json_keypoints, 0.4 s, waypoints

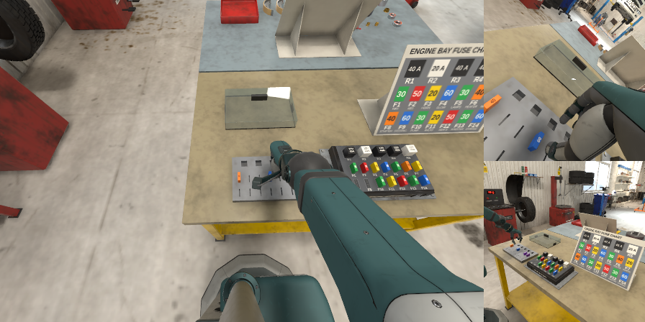R 48 485 101, 0 0 -100, 1 100 0, 20, tips 15 22 124, 15 71 126, 6 43 74. Base. Head 88 62. Camera -58 237 613, 2 47 -88, 100 -4 0
{"arm": {"points": [47.8, 484.9, 221.2, 47.6, 465.2, 101.1, 47.8, 505.1, 101.3], "thumb": [14.9, 22.5, 123.9], "index": [15.0, 71.4, 125.7], "middle": [6.5, 43.3, 74.0]}, "base": [0.0, 0.0, 0.000], "head": [1.536, 1.082]}

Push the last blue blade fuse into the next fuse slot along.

{"arm": {"points": [45.0, 485.7, 159.5, 45.0, 465.2, 39.6, 45.0, 505.6, 39.5], "thumb": [15.2, 22.6, 123.9], "index": [14.9, 71.3, 125.8], "middle": [6.2, 43.8, 74.1]}, "base": [-0.4, 0.0, 0.000]}
